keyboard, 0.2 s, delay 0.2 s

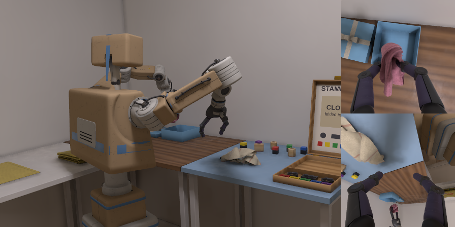R 166 364 1630, -14 91 40, -94 0 -33, 70, tips 0 -43 146, 0 43 147. L 7 376 2193, 25 89 38, 84 0 -55, 11, tips 0 1 145, 0 -26 146. Base. Camera 521, -1 16 99, 100 5 0

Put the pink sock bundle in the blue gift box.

L> d1 w5 e1 x11
